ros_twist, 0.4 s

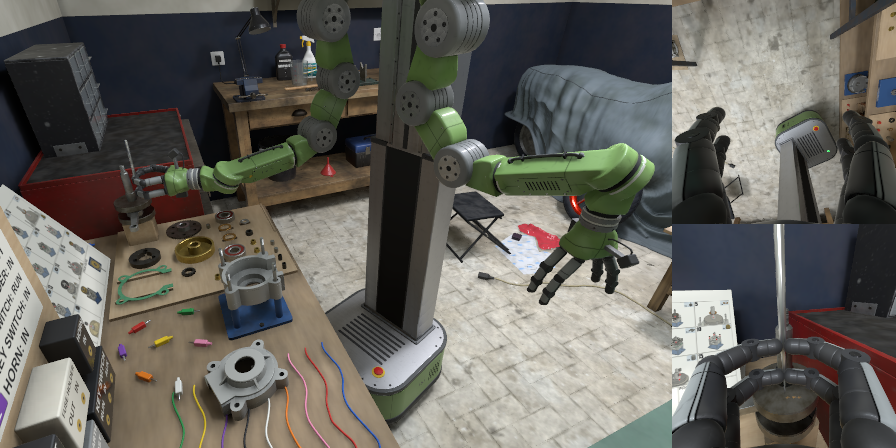R 604 -414 189, 80 -60 0, -60 -80 0, 0, tips 19 -8 130, 18 8 130, -18 7 130, -18 -7 130. L 114 573 127, 0 0 -100, 85 -53 0, 126, tips 18 74 147, 18 -74 147, -18 -74 147, -18 74 147. Base. Camera 864 681 645, -58 -62 -52, -73 69 -1

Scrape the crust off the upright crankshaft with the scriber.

right_twist: {linear: {x: -0.024, y: -0.029, z: 0.000}, angular: {x: 0.00, y: 0.00, z: 0.00}}
right_gripper: {position: 0.000}
right_thumb: {thumb_x: 0.000, thumb_y: 0.000, thumb_z: 0.000}
right_index: {index_x: 0.000, index_y: 0.000, index_z: -0.002}
right_middle: {middle_x: 0.000, middle_y: 0.000, middle_z: -0.003}
right_ring: {ring_x: 0.000, ring_y: 0.000, ring_z: -0.002}
left_twist: {linear: {x: 0.000, y: 0.000, z: 0.000}, angular: {x: 0.00, y: 0.00, z: 0.00}}
left_gripper: {position: 0.126}
left_thumb: {thumb_x: 0.000, thumb_y: 0.000, thumb_z: 0.000}
left_index: {index_x: 0.000, index_y: 0.000, index_z: 0.000}
left_middle: {middle_x: 0.000, middle_y: 0.000, middle_z: 0.000}
left_ring: {ring_x: 0.000, ring_y: 0.000, ring_z: 0.000}
cmd_vel: {linear: {x: 0.000, y: 0.000}, angular: {z: 0.000}}
